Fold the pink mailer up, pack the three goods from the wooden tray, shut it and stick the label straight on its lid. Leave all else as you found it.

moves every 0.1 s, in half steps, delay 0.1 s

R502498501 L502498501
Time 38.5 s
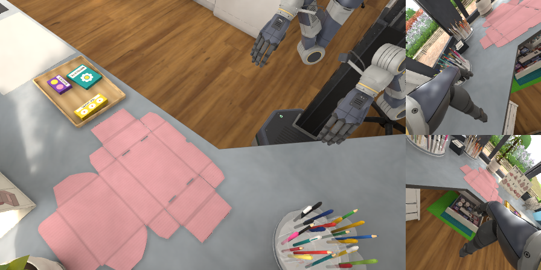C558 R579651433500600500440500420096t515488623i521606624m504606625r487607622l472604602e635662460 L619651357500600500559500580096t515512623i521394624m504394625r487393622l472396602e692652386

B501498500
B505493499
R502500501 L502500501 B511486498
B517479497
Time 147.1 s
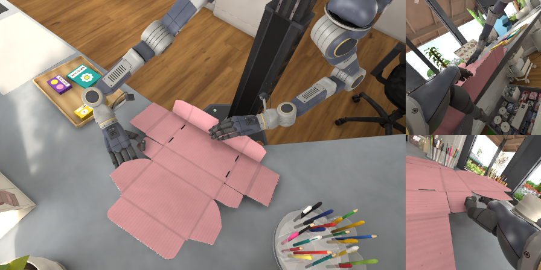C558 R462701345536590476538462416046t559585573i526637604m504656598r484636607l462619590e478645435 L541693369444582488580557519096t515512623i521395624m504394625r488394621l472399604e659652413

Rt504495501i500501500m500497503 L501498502e524486442
Rt504495500m500494508 Le519486446
Rt499498499i500502498m499494507 Le513488454
Rt495503500i500502497m499496505 Le508490464
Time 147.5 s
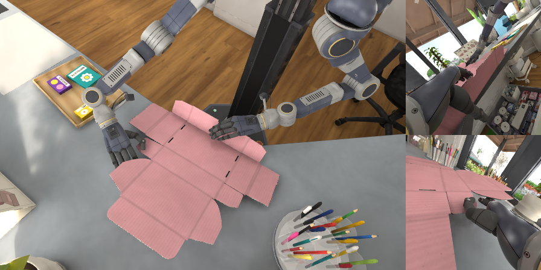C558 R462701345536590476538462415049t562580573i526637605m505652603r484636607l462619590e478645435 L542693369444582488580557519096t515512623i521395624m504394625r488394621l472399604e663649401

Rt497505500m499498503 Le505494472
Rt500505500 Le499500498
Rt503503500i500503496m501503497
Rt503502500m502506493
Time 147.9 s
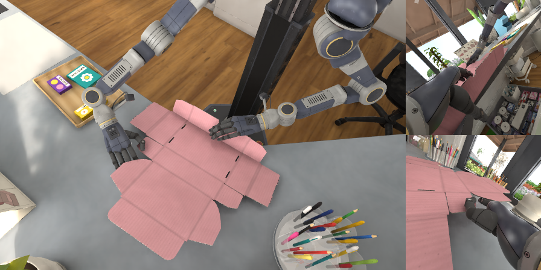C558 R462701345536590476538462415043t559585573i526636605m503650607r484636607l462619590e478645435 L542693369444582487580557519096t515512623i521395624m504394625r488394621l472399604e664648399

Rt502501501m503504495
Rt500500502m502504495
Rt501500501m501504495
Rt500499501m499504495
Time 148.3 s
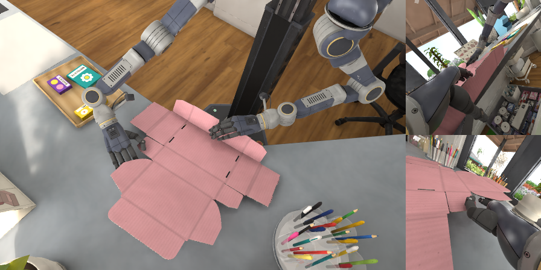C558 R462701345536590476538462416045t561586574i525637605m506656599r484636607l462619590e478645435 L541693369444582487580557519096t515512623i521395624m504394625r488394621l472399604e664648399

Rt498499501m498503495 L501502502
Rt498498500m496503494 L501508502
Rt499498500m496503494 L501514502
Rt499499501m498504494 L500518503
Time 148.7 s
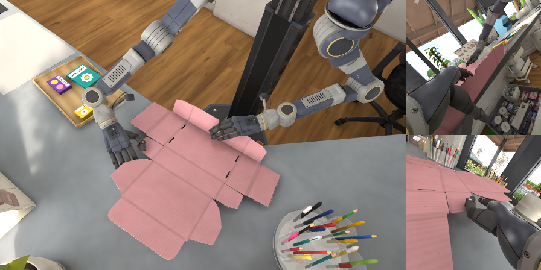C558 R462701345536590476538462416047t560585575i525637604m503657598r484636607l462619590e478645435 L541694369444582487580557519096t515512623i521395624m504394625r488394621l472399604e662650403

Rt502501500m500504494 L501518504
Rt501502501m504504494 L501498502
Rt500501502m506502496
Rt499501502m507500499
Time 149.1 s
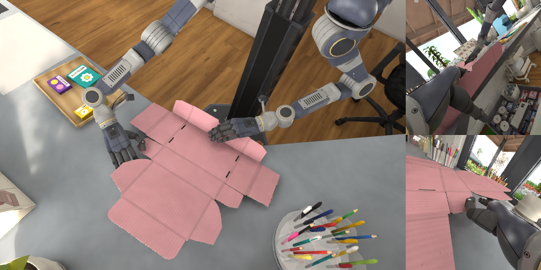C558 R462701345536590476538462415048t561585575i525637604m504661592r484636607l462619590e478645435 L541696369444582487580558519096t515512623i521395624m504394625r488394621l472399604e661651405

Rt498500502m506496505
Rt498499501m502491512
Rt499504502i501506492m496496505r498509491l498504495
Rt496518499m496497504l498503496
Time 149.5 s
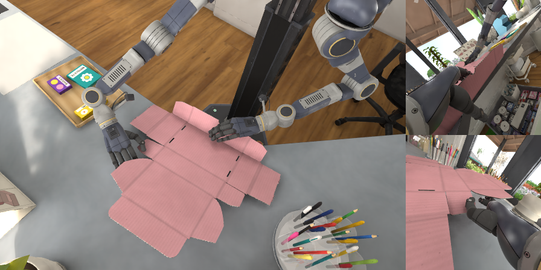C558 R462701345536590476538462415046t559585577i525637604m509654600r484636607l462619590e478645435 L541696369444582487580557519096t515512623i521395624m504394625r488394621l472399604e661651405

Rt493520495m495499502r499507492l498503496
Rt493513495m497498503
Rt496504497l500501499
Rm500500499
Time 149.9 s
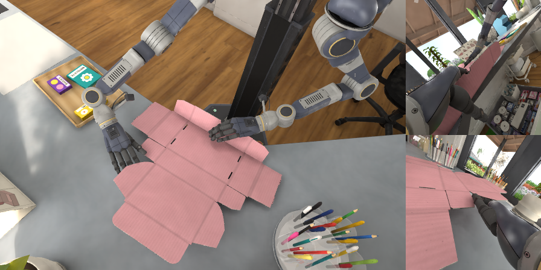C558 R462701345536590476538462416027t555604574i526640601m503652604r483644598l460622586e478645435 L541696369444582487580557519096t515512623i521395624m504394625r488394621l472399604e661651405

Rt500501499i501503495m501501498
Rt499500500i501504495
Ri500499500m502501499
Rt498500501i500499500
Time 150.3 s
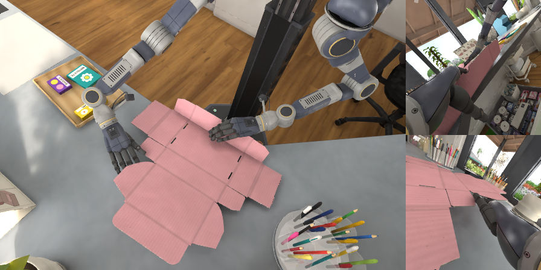C558 R462701345536590476538462416028t556604574i526641600m503652603r483645598l460623585e478645435 L541696369444582487580557519096t515512623i521395624m504394625r488394621l472399604e661651405

Rt501500500 L501498502502496496500e515484439
Rt500500501i501505494m501501499 L498494501502490493500e522466371
Rt503499500 L496488498502488496500e508462357
Rt501500500m500501499 L497490497502488493500
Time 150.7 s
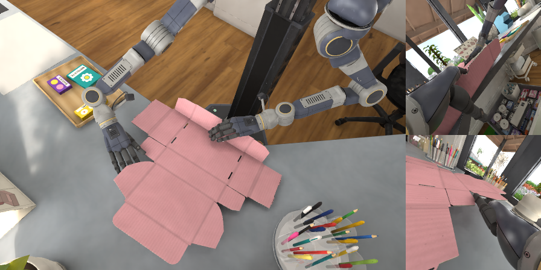C558 R462701345536590476538462415027t555604575i526640601m505653602r483645598l460623585e478645435 L541695369448584486580554525096t515512623i521395624m504394625r488394621l472399604e664645384

L494486500502484490500
Rt499500500i500503496 L494488500501480486500
Ri500499500 L496490498502478485500
Ri500503496 L495492497505478485500
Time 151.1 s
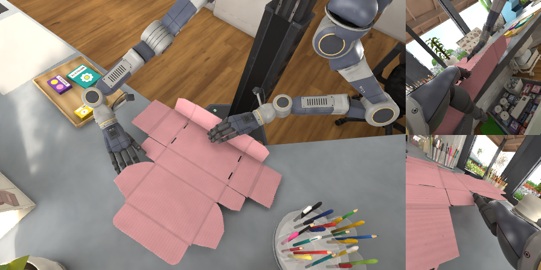C558 R462701345536590476538462416028t555604574i526640601m505654602r483645598l460623585e478645435 L540692368458589481581546537096t515512623i521395624m504394625r488394621l472399604e658644368

L490494495507480486500
L490496495507480486500
L489498494509478486500
L489498494509478486500
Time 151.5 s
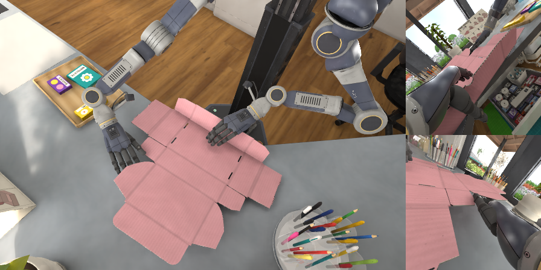C558 R462701345536590476538462416028t555604574i526641601m505654602r483645598l460623585e478645435 L539692366470593481578536551096t515512623i521395624m504394625r488394621l472399604e650651367

Ri500499500m499500500 L490502495507480486500e460548527
Ri500503496 L492506494506484489500e466546540
L493514495506486492500
L495522497503490495500
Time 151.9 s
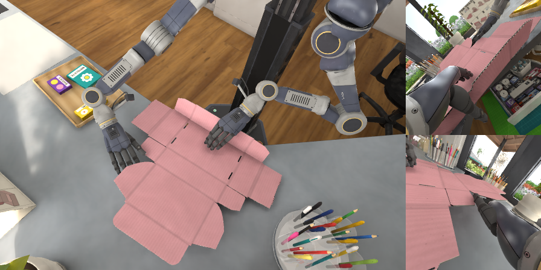C558 R462701345536590476538462416028t555604574i526640601m504653602r483645598l460623585e478645435 L537694365482597484573524564096t515512623i521395624m504394625r488394621l472399604e643661374

L496526498500492497500
Rm501501499 L497528497502494499500
Rm501500500 L499520498502496499500
Ri502505494
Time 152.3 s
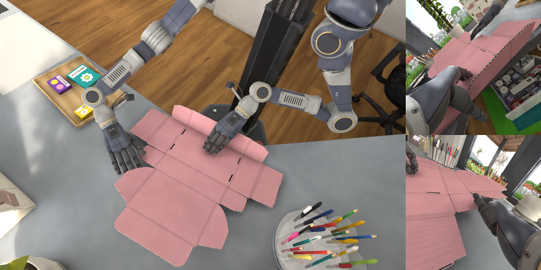C558 R462701346535590476538463415028t555604574i525639602m504654601r483645598l460623585e478645435 L536698364483597484570523567096t515512623i521395624m504393625r488394621l472399604e640662376

Ri503505493 Lm499501501
Ri503506492
Ri503506492 L503510500m499502501
Ri503506491 L503518500
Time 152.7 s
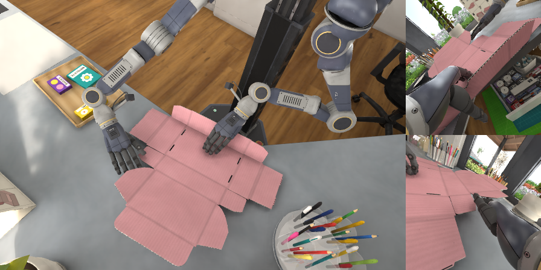C558 R462701345535590476538463415028t555604574i526640601m504653602r483645598l460623585e478645435 L536698364483597483570524568096t515512623i521395624m504393625r488394621l472399604e640663376

Ri503506490 L503522500
L504522499
Ri503505490 L504522499m501504502
L503520500m501505502
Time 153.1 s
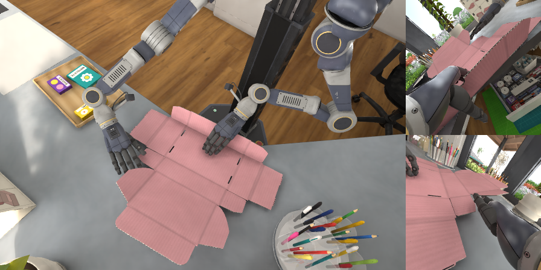C558 R462701345535590476538463415029t555604574i527643596m504652603r483645598l460623585e478645435 L536700364483597482569525568096t515512623i521394624m503390624r488394621l472399604e641662376

Ri500502499 L503516503m502507502
Ri498498505m502503496 Li501501500m502507503
Ri498497506m503504496 Lm502508503
Rm503504495 Li501502501m502509503
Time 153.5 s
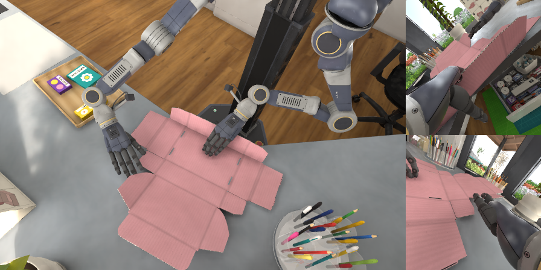C558 R462701345535590476538463415029t555604574i527644595m503651604r483645598l460623585e478645435 L536701364482597482569526568096t515512623i521394624m503390624r488394621l472399604e641662376

Rm503504495 Li500501501
Rm503504495 L503516503i500502501m503510503
Ri499496505 L503520503
Li500501500m503511503
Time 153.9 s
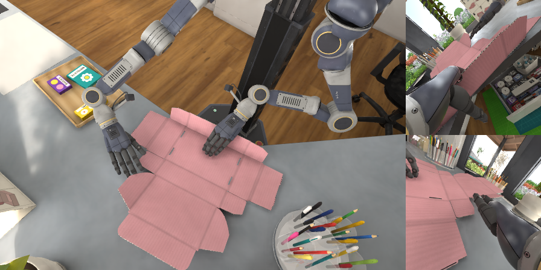C558 R462701345535590476538463415028t555604574i527643598m504652603r483645598l460623585e478645435 L536701364482596481569526568096t515512623i521395624m503391625r488394621l472398604e641662376

Ri499495505 L503522503m503512503
Ri499496505 L503522503
Lm503513503
hold
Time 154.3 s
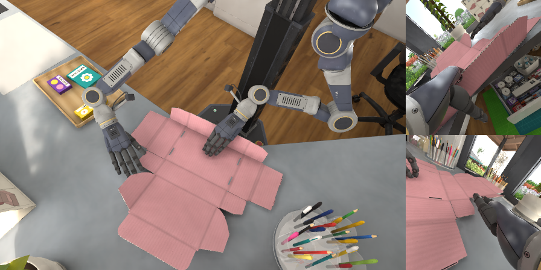C558 R462701345535590476538463415026t555604574i526638603m504652603r483645598l460623585e478645435 L536701364481596481568527568096t515512623i521396625m503391625r488394621l472398604e641662376

L504524505i500499500m503513503
Ri500500499 Li500498499m503514502
Ri500501499
Ri500502498 Lm503515503
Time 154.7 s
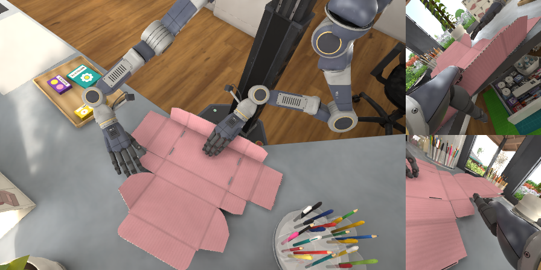C558 R462701345535590476538463415025t555604574i525635606m504652603r483645598l460623585e478645435 L536701364481596480568527568096t515512623i521395625m503391624r488394621l472398604e641662376

Ri500503497 Li500498499
Lm503516503
Ri500501499
R500498500497500503500 Li500497499m504517503
R496500495493498514500
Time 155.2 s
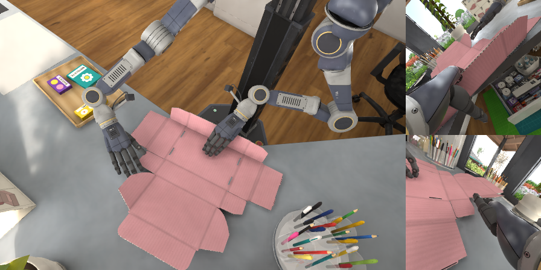C558 R462701345535590476538463415026t555604574i525637604m504652603r483645598l460623585e478645435 L536701364481596480568527568096t515512623i521396625m503391625r488394621l472398604e641662376

R493502492490496525500 Lm504518503
R492502491488494529500
R492502491488494529500 Lm503519503
R496504490491494524500
